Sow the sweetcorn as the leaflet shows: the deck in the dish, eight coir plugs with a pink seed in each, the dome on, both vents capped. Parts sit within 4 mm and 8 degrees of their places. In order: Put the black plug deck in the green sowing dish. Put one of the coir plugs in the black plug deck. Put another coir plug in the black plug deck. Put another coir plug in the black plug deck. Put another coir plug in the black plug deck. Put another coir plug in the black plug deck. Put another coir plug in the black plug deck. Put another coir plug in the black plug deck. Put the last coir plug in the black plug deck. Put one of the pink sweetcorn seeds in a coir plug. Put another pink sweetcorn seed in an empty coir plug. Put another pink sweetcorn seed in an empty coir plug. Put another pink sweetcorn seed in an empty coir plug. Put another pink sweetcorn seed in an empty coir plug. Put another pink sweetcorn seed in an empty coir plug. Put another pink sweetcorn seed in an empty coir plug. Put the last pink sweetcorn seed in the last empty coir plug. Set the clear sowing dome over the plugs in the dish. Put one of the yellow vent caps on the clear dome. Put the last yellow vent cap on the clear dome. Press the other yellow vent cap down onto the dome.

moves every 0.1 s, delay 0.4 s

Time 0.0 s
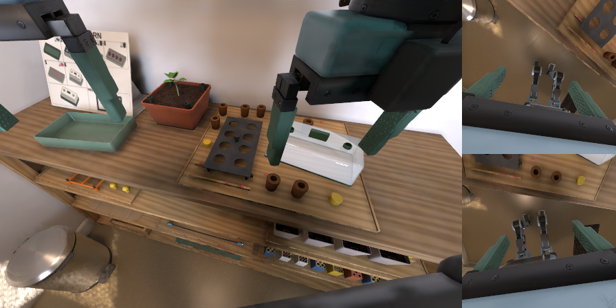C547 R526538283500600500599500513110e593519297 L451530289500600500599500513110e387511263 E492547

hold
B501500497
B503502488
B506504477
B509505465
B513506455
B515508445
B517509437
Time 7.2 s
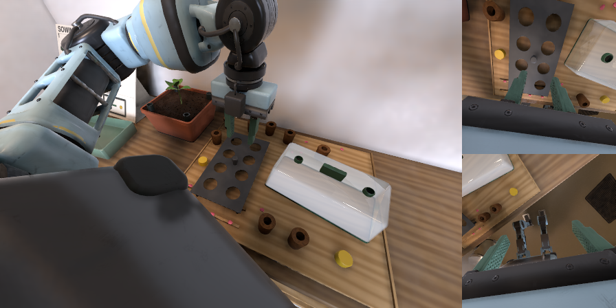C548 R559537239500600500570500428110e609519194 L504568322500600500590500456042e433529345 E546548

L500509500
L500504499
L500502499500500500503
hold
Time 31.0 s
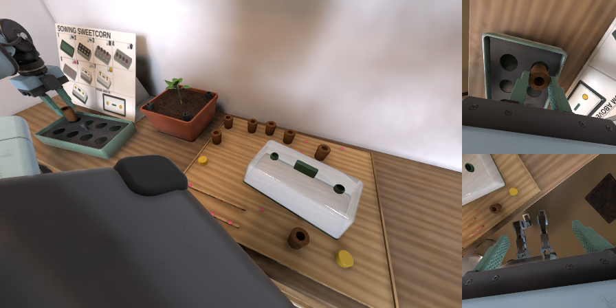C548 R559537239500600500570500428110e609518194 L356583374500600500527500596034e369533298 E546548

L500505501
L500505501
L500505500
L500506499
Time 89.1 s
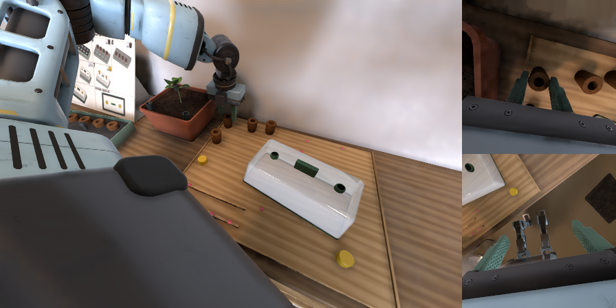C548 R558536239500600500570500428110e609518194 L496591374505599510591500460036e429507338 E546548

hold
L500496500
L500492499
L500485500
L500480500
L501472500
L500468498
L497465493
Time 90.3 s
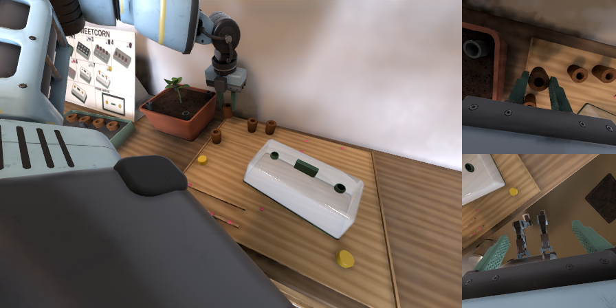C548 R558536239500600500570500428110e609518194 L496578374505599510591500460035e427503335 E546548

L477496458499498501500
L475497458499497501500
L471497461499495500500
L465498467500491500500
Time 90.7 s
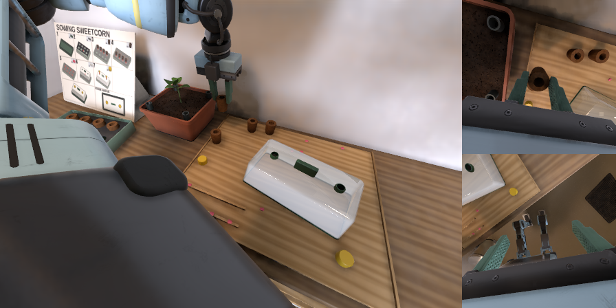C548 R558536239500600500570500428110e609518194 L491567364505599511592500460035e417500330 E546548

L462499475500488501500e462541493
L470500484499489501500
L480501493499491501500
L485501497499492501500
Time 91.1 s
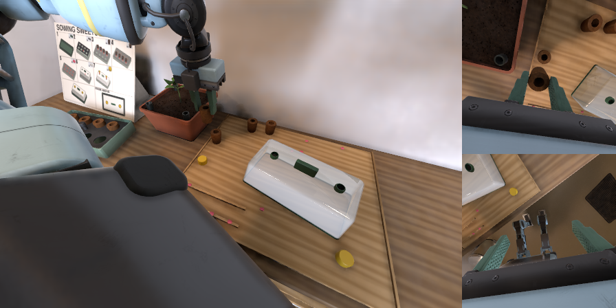C548 R558536239500600500570500428110e609518194 L480565346504599510594499465035e402504325 E546548

L485501498500493501500e491527501
L484501498500493501500e490518496
L482501500500491500500e485495484
L479501501500489500500
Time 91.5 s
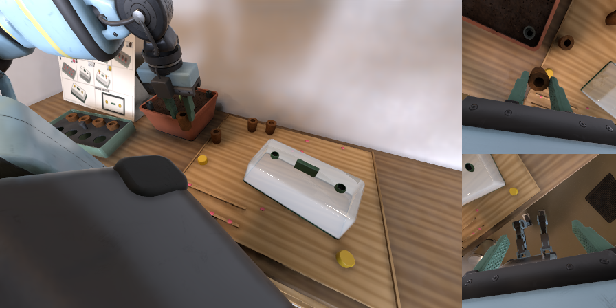C548 R558536239500600500570500428110e609518194 L468564339503599511598499479035e390519323 E546548

L475501501500487500500
L470502502500485500500
L467501503500484500500
L464501504500484500500
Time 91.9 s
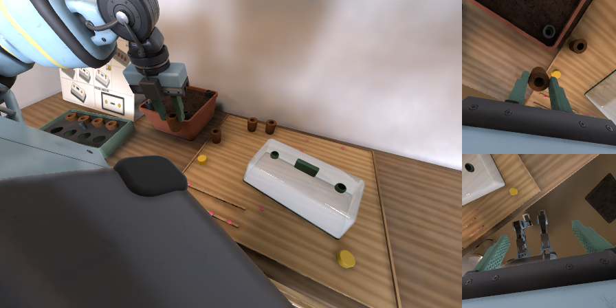C548 R558535239500600500570500428110e609518194 L461565338501599511600500491035e385525320 E546548

L462501506500483500500
L460501507500483500500
L458501508500484501500
L455502509500484501500
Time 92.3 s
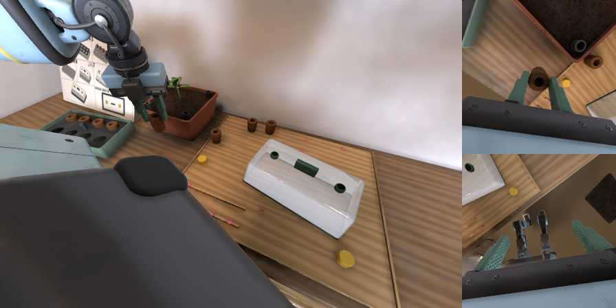C548 R558536239500600500570500428110e609518194 L448566339499599510599500513035e377514305 E546548

L453502509500484501500
L453503509500484500500
L453504510501484500500
L452504510501484501500
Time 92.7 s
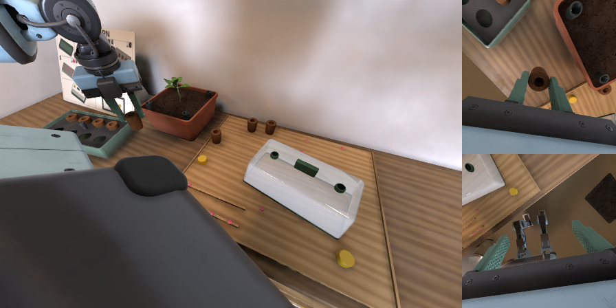C548 R558536239500600500570500428110e609518194 L431566342497599510593500537035e372509290 E546548

L452503510500484501500e497502488
L452504510500484500500
L451504511500484500500
L451502512500484501500
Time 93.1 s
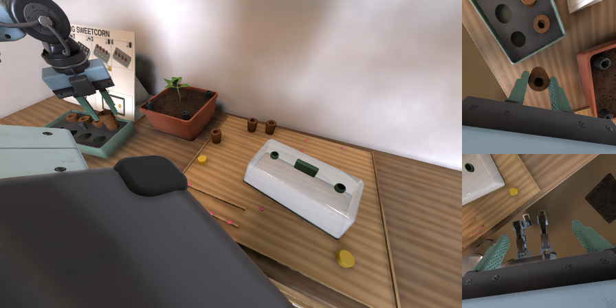C548 R558536239500600500570500428110e609518194 L411568346495599509581499558035e369507279 E546548

L451501512500484501500
L452501510500485501500
L452501509500484501500
L453502510500484501500
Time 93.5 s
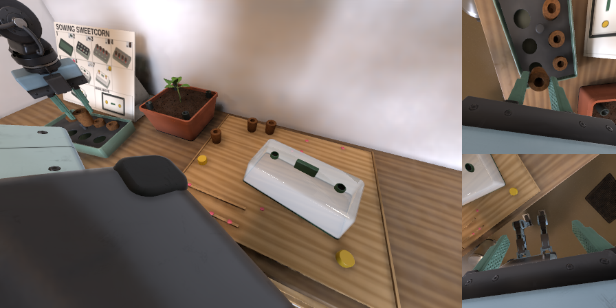C548 R558536239500600500570500428110e609518194 L390569351493599507565499576035e368508274 E546548

L457505511500486500500e498509512
L464512509500488500500
L474519506501491501500
L486521503501495501500
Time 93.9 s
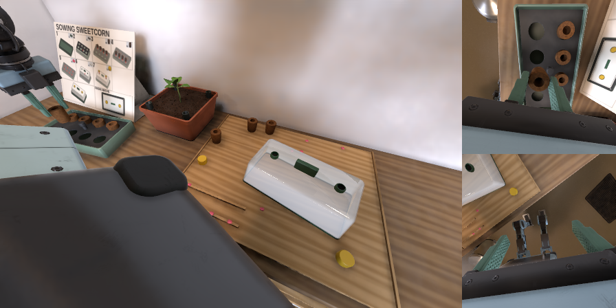C548 R558536239500600500570500428110e609518194 L369570355491599505545500589035e368508276 E546548

L494519501
L498514501500499500500
L500508501
L500504500
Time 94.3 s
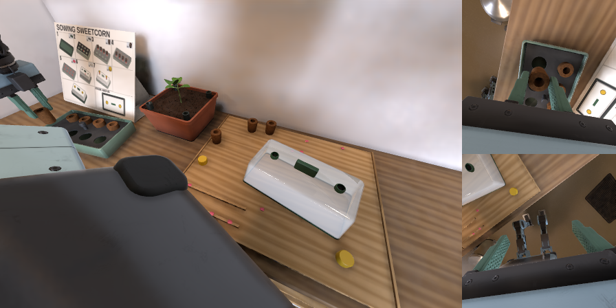C548 R558536239500600500570500428110e609518194 L353575359490599503528500596035e368513281 E546548

hold
hold
hold
L501501501
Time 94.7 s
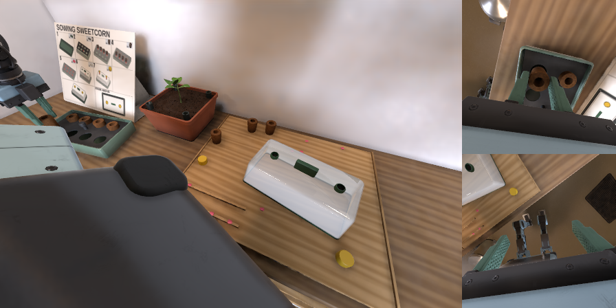C548 R558536239500600500570500428110e609518194 L351581359490599503526500597035e367515282 E546548

L501504500
L500506500
L500506500
L501505500
L501505499
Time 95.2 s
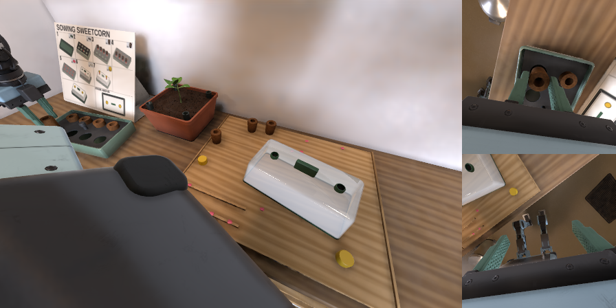C548 R558536239500600500570500428110e609518194 L351582359490599503526500597035e367515282 E546548

L500505499
L500506500
L500506500
L500506500
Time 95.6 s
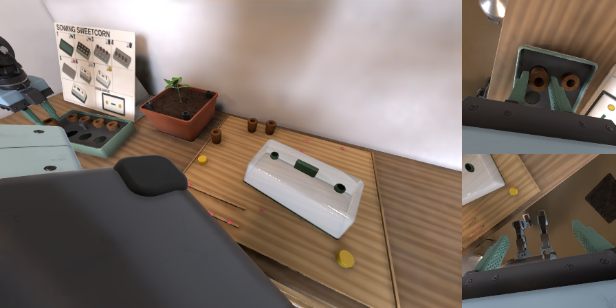C548 R558536239500600500570500428110e609518194 L351585359490599503526500597035e367515282 E546548

L499506500
L499506500
L499505500
L500505500
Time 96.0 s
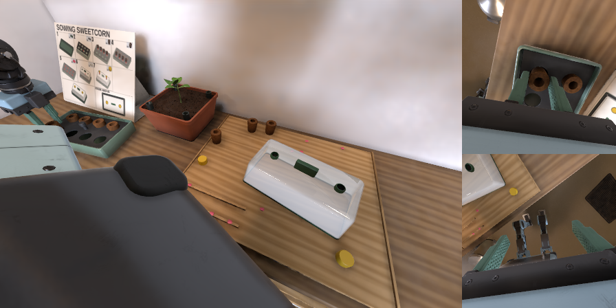C548 R558536239500600500570500428110e609518194 L351587359490599503526500597035e367516283 E546548

L500506500
L500506500
L500500500
hold
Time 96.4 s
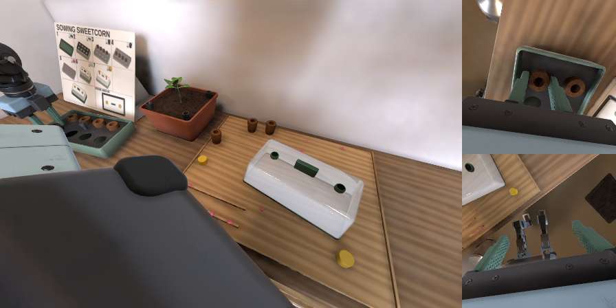C548 R558536239500600500570500428110e609518194 L351590359490599503526500597035e367517283 E546548

hold
hold
hold
hold
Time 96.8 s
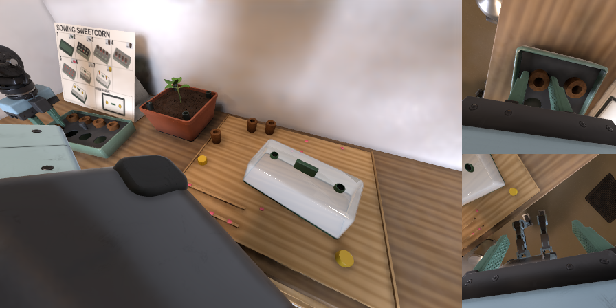C548 R558536239500600500570500428110e609518194 L351591359490599503526500597035e367517283 E546548

L500500500500500500515
L500500500500500500507
hold
L500500500500500500495
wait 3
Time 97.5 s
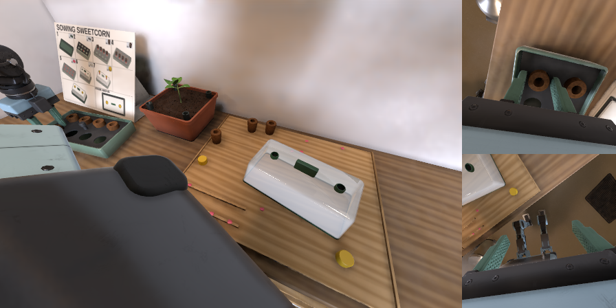C548 R558536239500600500570500428110e609518194 L351591359490599503526500597049e367517283 E546548

hold
L500497500
L500492500500500500503
L500485500
L501480499
L504473499500501500495
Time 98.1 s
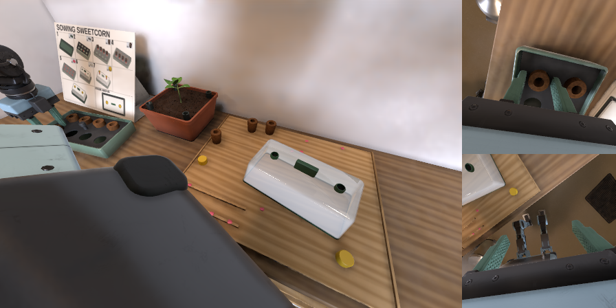C548 R558536239500600500570500428110e609518194 L351591359490599503526500597044e367517283 E546548

L510470499500503500496
L523474496500507500500
L536482493500510500500e501491488
L545489491500513500500
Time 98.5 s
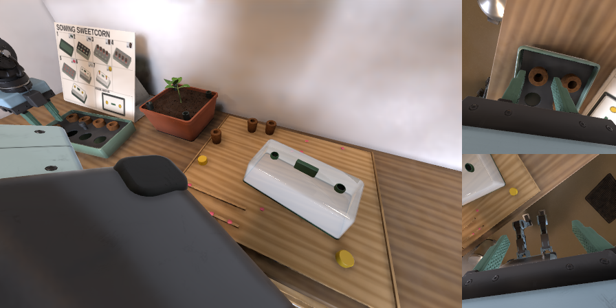C548 R558536239500600500570500428110e609518194 L351585359490599503526500597047e367515282 E546548

L547494491500514500500
L547495490499514500500
L548495489499514499503
L548496489500514499500e500499498
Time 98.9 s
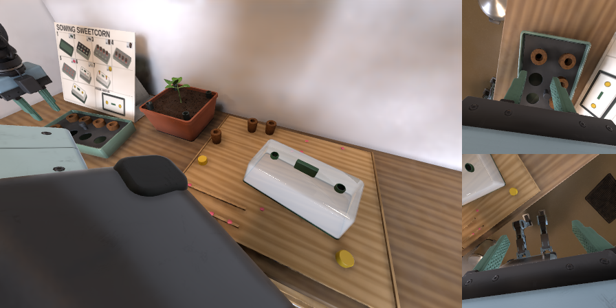C548 R558536239500600500570500428110e609518194 L361574357490599504535500594043e368510278 E546548

L548497489500513499500
L548498489500513500500
L548498488499514500500
L548499489499514499500
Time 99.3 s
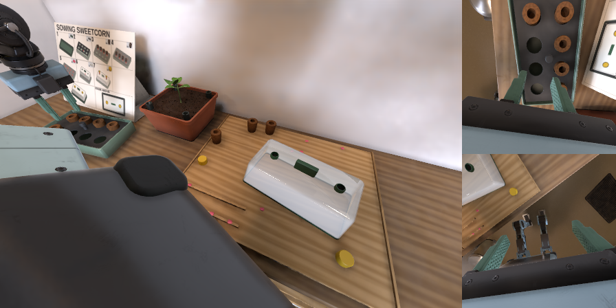C548 R558536239500600500570500428110e609518194 L384571352491599506556500583046e369507275 E546548

L548499490500514499503
L547498491500514499500
L546496490500514500500e504505523
L547495490500514500500
